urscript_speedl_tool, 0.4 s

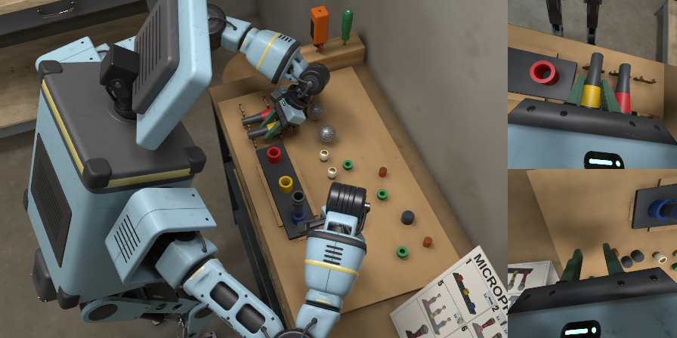R 120 1179 568, 0 100 0, -40 0 92, 39. L -43 1242 964, -63 75 -19, -29 0 96, 29. Base. Camera 1291, -5 83 56, 100 6 0

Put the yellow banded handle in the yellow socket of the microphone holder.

speedl(in_tool([0.000, 0.000, 0.000, 0.00, 0.00, 0.00]), a=5) # right
rq_move(166) # right
speedl(in_tool([0.046, 0.000, -0.054, 0.00, 0.00, 0.00]), a=5) # left
rq_move(255) # left
set_base([0.000, 0.000, 0.000])
